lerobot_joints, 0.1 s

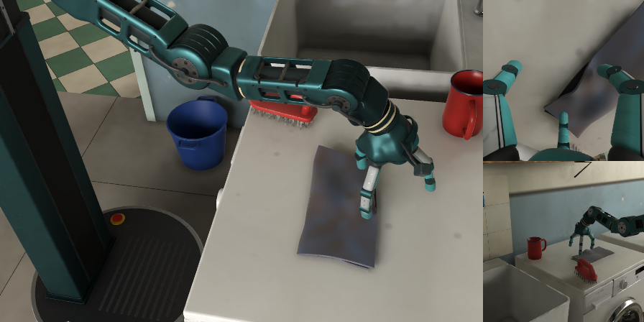R joints 14 59 41 17 -61 155, 719 -127 39, 5 1 -100, -99 -14 -5, 128, tips 0 -80 153, 59 34 153, -59 34 153. Torso joints 615. Camera 672 -850 807, -20 68 -70, 97 22 -7
{"j1.pos": 14.1, "j2.pos": 58.9, "j3.pos": 41.4, "j4.pos": 17.2, "j5.pos": -60.6, "j6.pos": 154.9, "grip.pos": 86, "thumb_x.pos": 0.0, "thumb_y.pos": -80.4, "thumb_z.pos": 152.7, "index_x.pos": 58.9, "index_y.pos": 34.0, "index_z.pos": 152.7, "middle_x.pos": -58.7, "middle_y.pos": 33.9, "middle_z.pos": 152.8, "t1.pos": 615.3}

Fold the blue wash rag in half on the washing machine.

{"j1.pos": 13.2, "j2.pos": 59.8, "j3.pos": 38.0, "j4.pos": 14.4, "j5.pos": -57.1, "j6.pos": 158.9, "grip.pos": 86, "thumb_x.pos": 0.0, "thumb_y.pos": -80.7, "thumb_z.pos": 152.6, "index_x.pos": 58.4, "index_y.pos": 34.2, "index_z.pos": 152.8, "middle_x.pos": -58.2, "middle_y.pos": 34.0, "middle_z.pos": 152.8, "t1.pos": 615.3}
